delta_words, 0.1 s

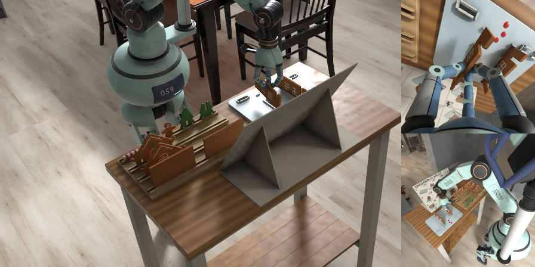R 109 979 1456, -4 100 -2, 88 5 47, 2, tips 0 -13 146, 4 4 145, -6 5 144. Base. Camera 1080, -8 62 78, 99 12 0

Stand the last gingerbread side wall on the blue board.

R right 11 down 14 away 5 ccw 5 open 16t500522487i477485479m523485481 B500500500
